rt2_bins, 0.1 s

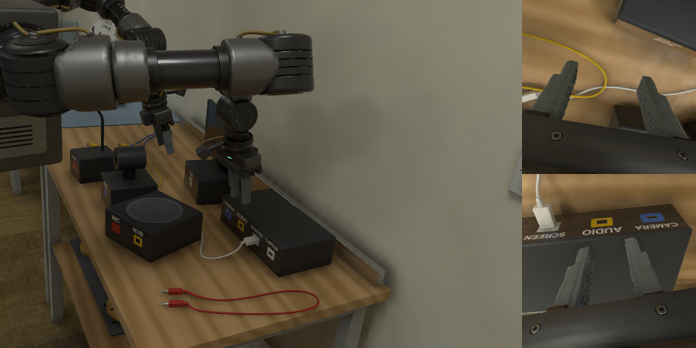R 533 -216 119, 17 -1 -98, 3 100 -1, 33. L 542 128 125, 27 -6 -96, -21 -98 0, 60. Base. Camera -215 -1045 635, 65 66 -38, 74 -66 12

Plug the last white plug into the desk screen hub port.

0 128 128 128 128 128 128 179 128 128 128 128 128 128 115 128 128 128
